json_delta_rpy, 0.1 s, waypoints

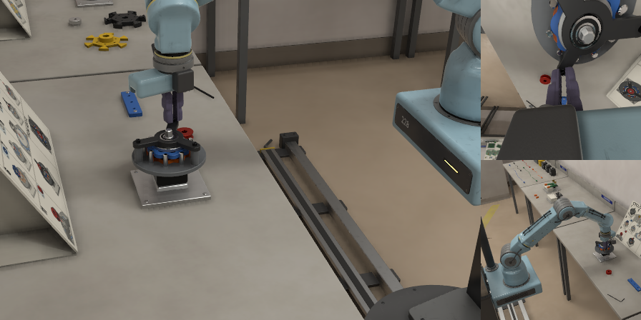R 655 -26 116, 0 1 -100, 96 28 0, 7. Base. Camera 921 1213 743, -26 -83 -49, -96 29 2

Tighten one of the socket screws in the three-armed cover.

{"arm": {"position": {"x": -0.3, "y": 0.3, "z": 0.0}, "rotation": {"roll": 0.2, "pitch": 0.0, "yaw": -33.8}, "grip": 0.07}, "base": {"forward": 0.0, "left": 0.2, "turn_left": 0.0}}
